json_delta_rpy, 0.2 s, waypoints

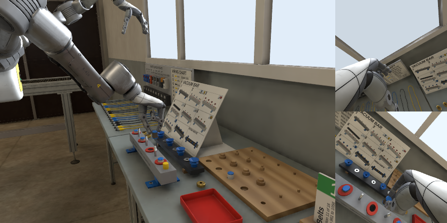R 495 -491 140, 5 -1 -100, 98 -20 5, 6, tips 16 35 134, 17 66 135, 7 49 68, -11 47 60. L 674 -29 506, 0 0 -100, -100 0 0, 104, tips 9 10 133, 25 -112 135, 6 -113 135, -11 -113 131. Camera 85 -1242 415, 51 82 -24, 84 -54 -5

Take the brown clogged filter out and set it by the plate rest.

{"right": {"position": {"x": 0.9, "y": -28.2, "z": 5.7}, "rotation": {"roll": -0.1, "pitch": 0.0, "yaw": 0.0}, "grip": 0.00, "thumb": {"thumb_x": 0.0, "thumb_y": 7.9, "thumb_z": -2.3}, "index": {"index_x": 0.9, "index_y": -8.3, "index_z": -2.9}, "middle": {"middle_x": 0.0, "middle_y": 0.0, "middle_z": -0.1}, "ring": {"ring_x": 0.0, "ring_y": -0.4, "ring_z": 0.4}}, "left": {"position": {"x": 0.0, "y": -0.1, "z": 0.0}}}
